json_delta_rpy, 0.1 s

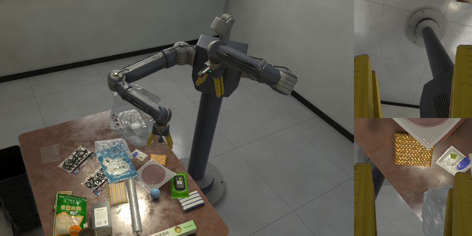R 501 -216 135, 0 0 -100, 18 -98 0, 107. L 366 -3 503, 0 0 -100, -45 -89 0, 110. Camera 1722 84 1456, -74 -13 -66, -25 96 9

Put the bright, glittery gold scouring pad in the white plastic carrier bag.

{"right": {"position": {"x": 0.3, "y": -0.1, "z": -1.8}}}
